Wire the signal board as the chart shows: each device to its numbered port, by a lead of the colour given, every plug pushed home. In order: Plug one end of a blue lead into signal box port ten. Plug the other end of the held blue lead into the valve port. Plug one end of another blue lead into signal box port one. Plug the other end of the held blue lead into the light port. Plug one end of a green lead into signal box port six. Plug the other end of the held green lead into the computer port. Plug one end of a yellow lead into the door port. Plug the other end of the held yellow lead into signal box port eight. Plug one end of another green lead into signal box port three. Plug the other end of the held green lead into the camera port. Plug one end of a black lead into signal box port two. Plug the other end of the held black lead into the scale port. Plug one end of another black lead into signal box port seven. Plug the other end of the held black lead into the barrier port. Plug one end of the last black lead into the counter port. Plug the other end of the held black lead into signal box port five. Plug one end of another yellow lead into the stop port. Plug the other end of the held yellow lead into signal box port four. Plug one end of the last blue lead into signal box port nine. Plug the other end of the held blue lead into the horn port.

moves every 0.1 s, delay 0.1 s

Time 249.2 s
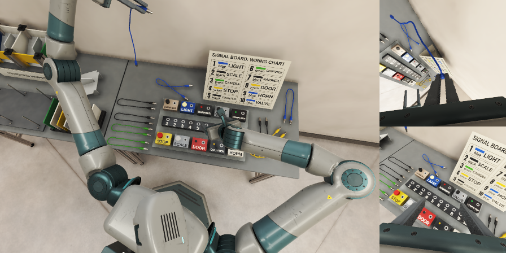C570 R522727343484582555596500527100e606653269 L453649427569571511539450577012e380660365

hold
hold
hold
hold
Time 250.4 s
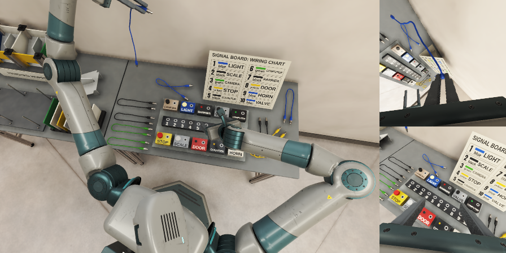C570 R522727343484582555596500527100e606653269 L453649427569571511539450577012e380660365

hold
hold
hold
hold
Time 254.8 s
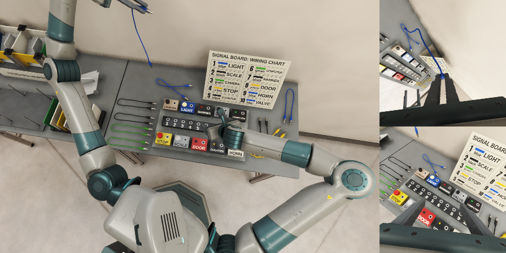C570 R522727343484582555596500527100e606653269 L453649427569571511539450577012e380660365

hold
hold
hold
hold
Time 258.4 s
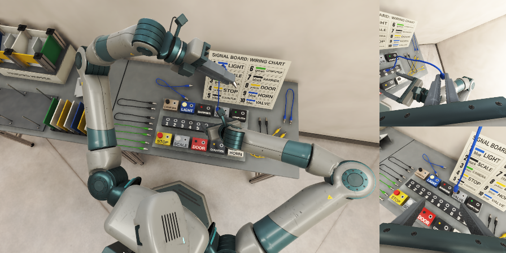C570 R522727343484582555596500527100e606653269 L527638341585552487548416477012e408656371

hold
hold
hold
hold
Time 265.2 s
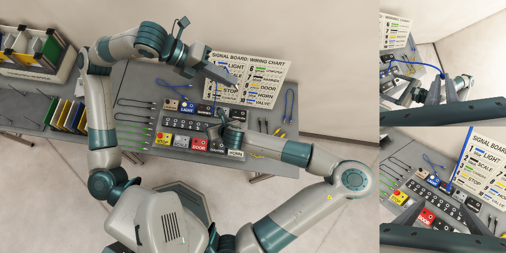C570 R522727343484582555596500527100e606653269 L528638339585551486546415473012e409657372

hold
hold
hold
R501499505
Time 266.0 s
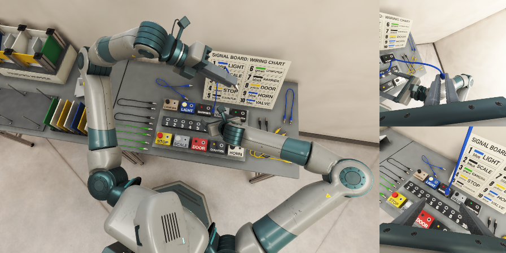C570 R523727348484582555596500527100e606654270 L528638339585551486546415473012e409657372

R497498528 L499499499
R497498516
R498498507
hold
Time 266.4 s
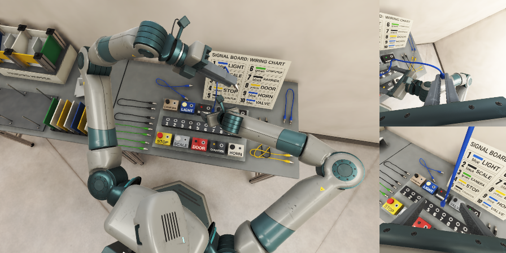C570 R522727357484582555596500527100e603655275 L528638340585551486546415473012e409657372

R500499500500500500460
R500499499500500500460
R500500499500500500460
R499500499500500500460
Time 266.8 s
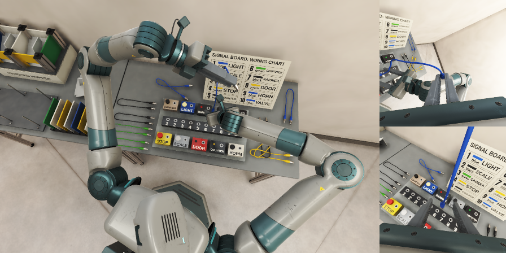C570 R522727358484582555596500527047e602655275 L528638339585551486546415473012e409657372

R499499498500500500460
R500499498500500500481
hold
hold
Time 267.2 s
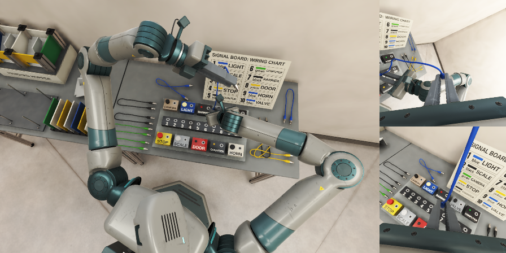C570 R522727358484582555596500527013e602655276 L528638340585551486546415473012e409657372

R500499499
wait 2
R502501500 L499508499503501501500
R506503502 L497518500506502502500
R512507505 L496532501511504503500
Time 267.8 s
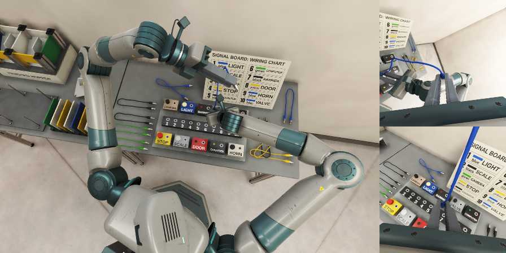C570 R522727358484582555596500527013e602655275 L528639340585551486546416472012e409657372

R516510508e507509496 L494541502515505504500
R520512510501501500500 L493550503519507505500e491517504
R522513511 L492554503521508507500e491516504
R524514510 L492557503522509508500e492516504
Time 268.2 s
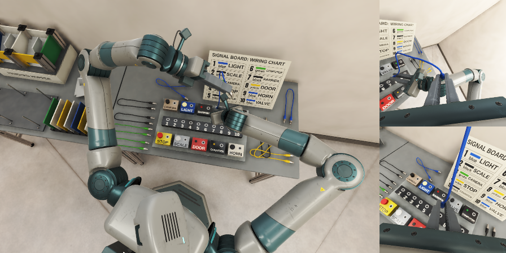C570 R527731361485582555596500527013e604658274 L526653341582557490547424456012e407662373

R524514508 L492558503521509508500
R527513505500501500500 L491559504521510508500
R527512500 L491559504521510509500
R525510495 L492559503521510509500
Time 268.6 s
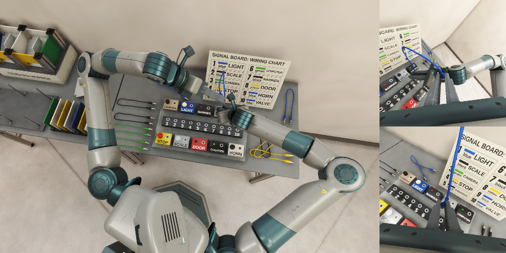C570 R535735364485582555596500526013e608662272 L523672343576565496547441434012e404667374

R524508491 L493558503521511510500
R519505490 L494558502520511510500e503515504
R515503491 L495558501520512510500e505515504
R508502493 L498559499519512510500e512515504
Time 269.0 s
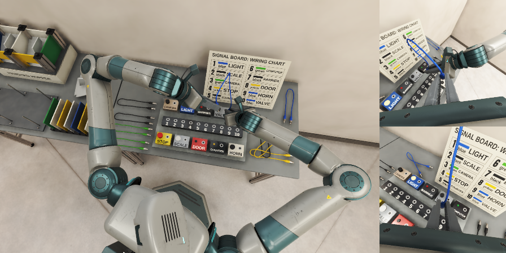C570 R543738361485582556597500526013e612665267 L521691344569572503543463418012e404673376

R504501496500501500500 L501559498518512511500e517517506
L506558495518512511500e526515506
L510557493517513511500e532513505
L515555489515511510500
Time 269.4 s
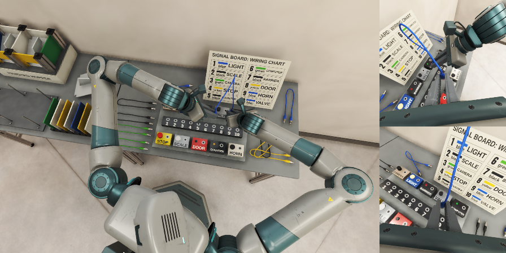C570 R544739360485582556597500525013e614666265 L522710344561579510534486407012e409677377

L518552487511508508500
L518545487507505504500
L515535489
L509522493
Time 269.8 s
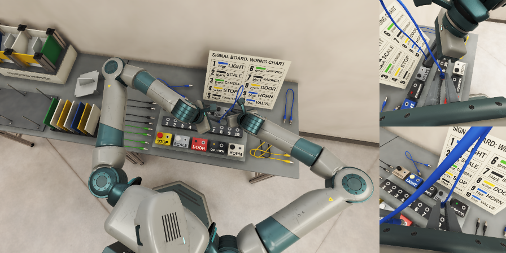C570 R545739360485582556597500525013e614666265 L528727340555582515526500403012e421682378

hold
L501503498500500500500
hold
hold
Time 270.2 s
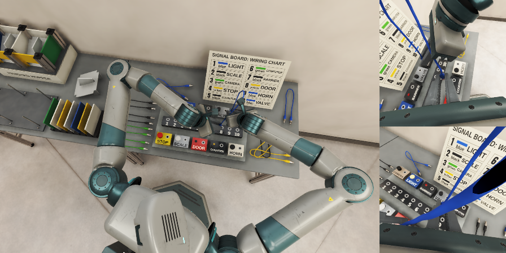C570 R544739360485582556597500525013e614666265 L529731339556582515525500403012e425686379

L499499499
R500499500 L498499500
R501501508 L494500506
R502504517 L489502514
R503510532 L482505527
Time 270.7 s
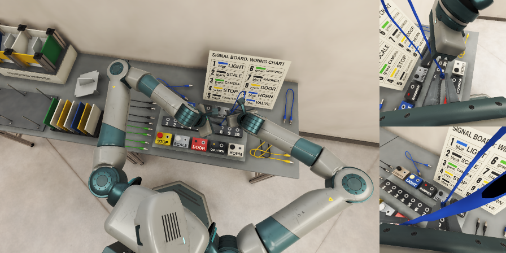C570 R545739361485582556597500525013e614666265 L529731339555582515525500403012e424686379

R505516543501500500500 L475507538
R504529545e486523529 L469509547
R503542540502500500500e487529528 L465510551
R501552529e490536524 L464511553
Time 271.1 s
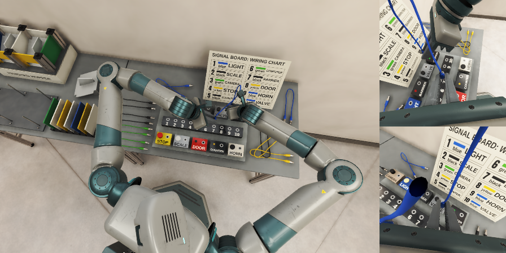C570 R546744373485582555597501525013e610670272 L523733350555582515525500403012e411689378

R500555518 L464510553
R500549509 L466510552
R499538504 L468509548
R499523501 L473508540
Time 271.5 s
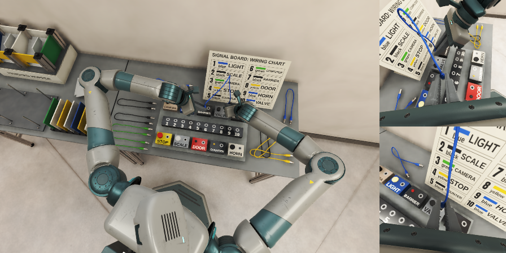C570 R546761381485581556597500525013e608681279 L511737368556582514525500403012e392694375

L479506530
L487503518
hold
hold
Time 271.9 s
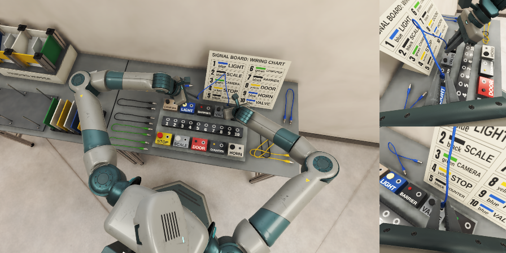C570 R546767382485581557597500525013e607685280 L503740379556582514525500403012e382696372

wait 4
L501499498
hold
hold
hold
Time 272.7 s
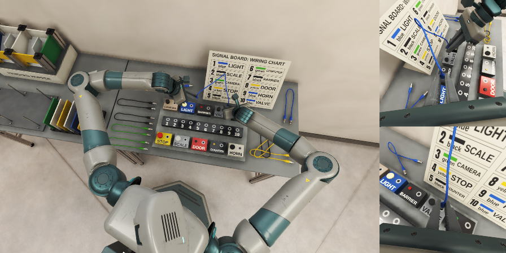C570 R546767382485581557597500525013e607685280 L503740380555582515525500403012e382696372

R501504497
R502510496
R502512497
R501511499
R500509501
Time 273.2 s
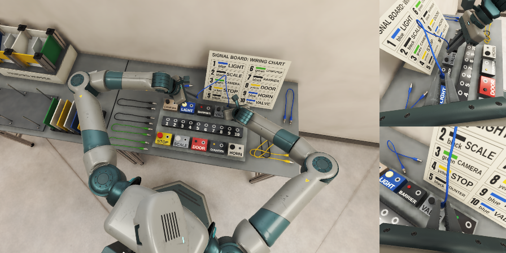C570 R547769381485581557597500525013e607687280 L503740380555582515525500403012e382696372

R499507501
R499505500
R500504499
hold
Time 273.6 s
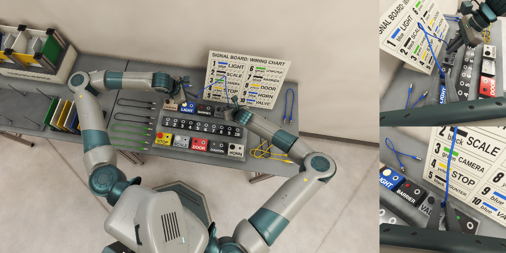C570 R546772382485581556597500525013e607689281 L503740380555582515525500403012e382696372

hold
hold
R500506499
R500510499
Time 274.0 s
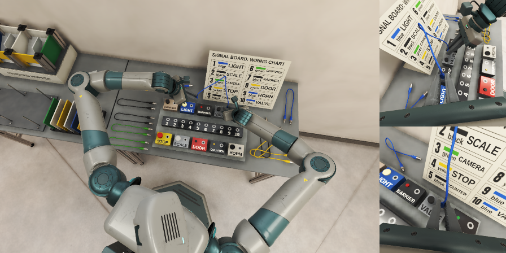C570 R546772382485581557597500525013e607689281 L503740380555582515525500403012e382696372

R500514499
R500515499
L501499500
R500512499
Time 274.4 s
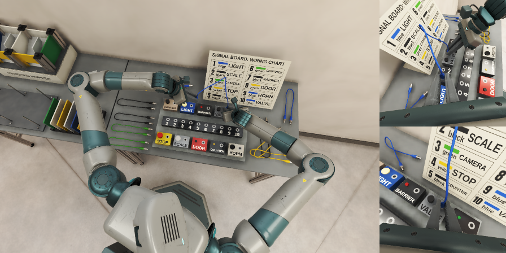C570 R546774382485580558597500525013e607691281 L503740380555582515525500403012e382696372

hold
hold
R500503499
R500497499
R500495499
